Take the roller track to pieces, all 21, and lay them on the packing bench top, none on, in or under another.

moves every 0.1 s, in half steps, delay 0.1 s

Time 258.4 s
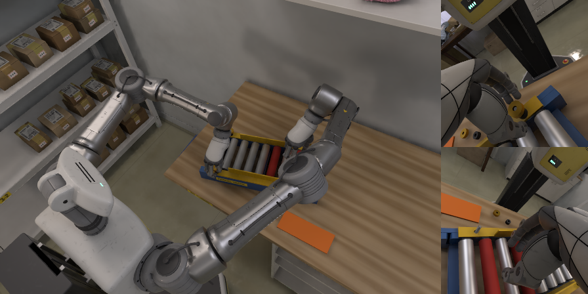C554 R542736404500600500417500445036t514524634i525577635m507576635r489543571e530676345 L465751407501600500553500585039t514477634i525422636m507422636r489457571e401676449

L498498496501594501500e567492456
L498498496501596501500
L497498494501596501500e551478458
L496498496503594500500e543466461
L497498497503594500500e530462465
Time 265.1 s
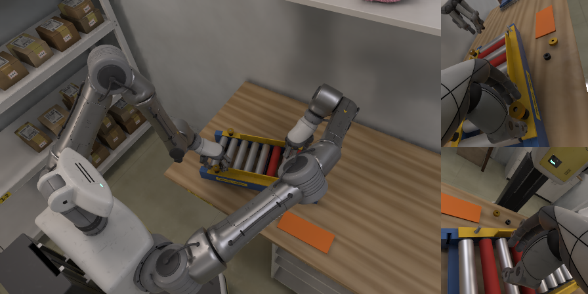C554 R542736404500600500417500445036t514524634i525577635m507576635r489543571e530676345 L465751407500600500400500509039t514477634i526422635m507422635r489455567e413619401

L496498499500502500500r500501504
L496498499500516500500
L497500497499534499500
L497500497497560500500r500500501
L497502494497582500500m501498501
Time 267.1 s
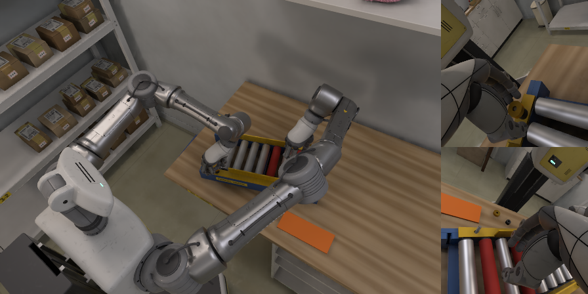C554 R542737404500600500417500445036t514524634i525577635m507576635r489543571e530676345 L465751407501600499593499537039t514477634i526422635m507422635r489456571e412676442

L497498497503594500500e537470464
L497498497503596500500e530464465
L497498497503596500500e520464473
L497496497501584501500
L496498496501566501500e503490494
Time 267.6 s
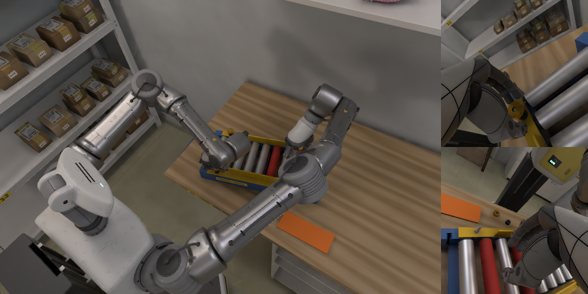C554 R543736404500600500417500445036t514524634i525577635m507576635r489543571e530676345 L465751407500600500589499454039t514477634i526422635m507422635r489456571e419667434

L497500497500542500500
L497500497501520499500
hold
L496498499500500500500
hold
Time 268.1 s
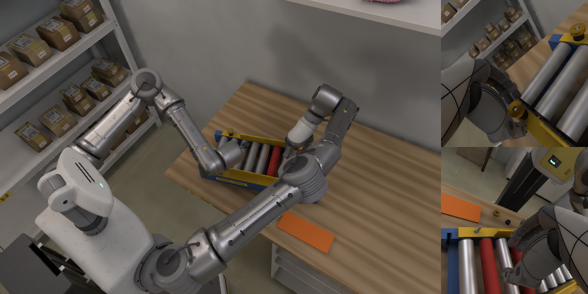C554 R542736404500600500417500445036t514524634i525577635m507576635r489543571e530676345 L465751406500600500574500432039t514477634i526422635m507422635r489456571e419666434

hold
L497496500t501496500i500502500m500503500
L496496499t501495500i500504500m500505500
L496496499t501495500m500505500
Lt501496500i500504500m500505500
Lt501496500i500504500m500505500
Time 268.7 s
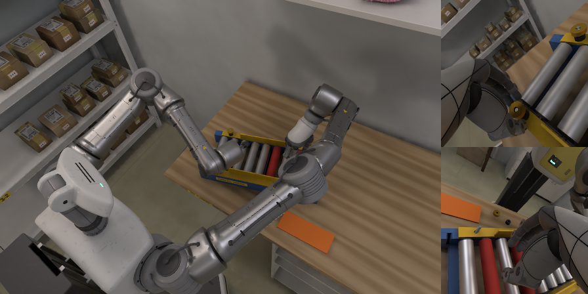C554 R542736404500600500417500445036t514524634i525577635m507576635r489543571e530676345 L465751406500600500574500433031t515473634i526425635m507426635r489456571e419665434

Lt501496500m500505500
Lt500501500i500504500m500505500
L497498500500498500500m499500500
L497498500500484500500i500504501m500499500
L499498499500466500500i500504501
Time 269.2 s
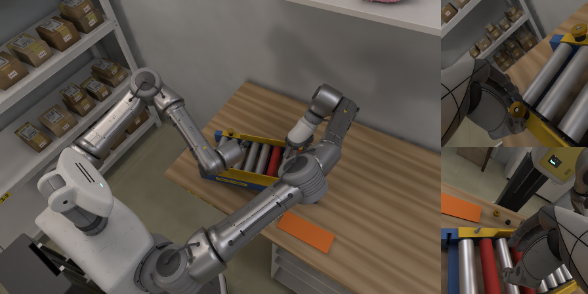C554 R542736404500600500417500445036t514524634i525577635m507576635r489543571e530676345 L465751407500600500574500433024t515471634i526431635m507431636r489456571e419665434

L499498499500446500500i500505500
L499500499500430500500t501493499i499504499m500504499e503508500
L497500497500422500500t502482495i498509496m499509496r500500497
L497498497500420500500t503472490i497514494m499514494
L497498500499420499500t503471489i497516494m499514494r500500497e486508515
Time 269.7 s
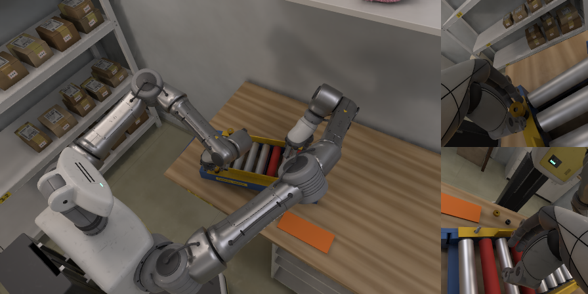C554 R542736404500600500417500445036t514524634i525577635m507576635r489543571e530676345 L465751406500600500598500478020t515469634i526433636m507432635r489456571e420667434

L497498500499422499500t503471489i497517494r500500497
L496496499500422500500t502472489r500500497e475504521
L496498499500422500500t502472489r500500497
L497498500499422499500t502472489r500499497e464500526
L497498500499422499500t502472489r500499497
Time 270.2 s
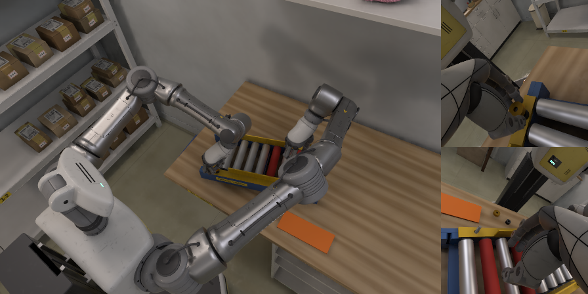C554 R543737404500600500417500445036t514524634i525577635m507576635r489543571e530676345 L465751407500600501587500549018t516468634i525433635m506433635r489456565e414667439

L497498500499420499500t502472489r500499497e454494528
L497498500499422499500t502472489
L497498500499422499500t502472489r500499498e442502536
L497498500499422499500t501472489
L496498499499422499500t501472489r500499499
